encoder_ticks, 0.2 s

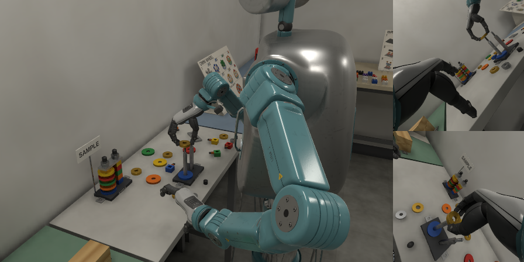R joints 28 14 -54 133 6 -103 38, 353 -19 155, 1 1 -100, 92 39 2, 33, tips 15 20 125, 21 69 126, 4 68 125. L joints -53 60 -6 125 53 24 -22, 274 250 82, 55 -33 -77, -66 40 -64, 96, tips 15 12 123, 21 -106 124, 4 -106 125. Torso joints 352. Base. Camera -36 970 710, 30 -85 -44, -94 -33 0
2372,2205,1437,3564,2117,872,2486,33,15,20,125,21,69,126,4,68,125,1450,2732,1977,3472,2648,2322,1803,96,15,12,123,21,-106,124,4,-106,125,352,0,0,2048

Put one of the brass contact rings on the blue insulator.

2366,2210,1435,3559,2113,886,2486,19,16,30,123,21,61,124,4,67,125,1450,2732,1977,3472,2647,2322,1803,96,15,12,123,21,-106,124,4,-106,125,352,0,0,2048
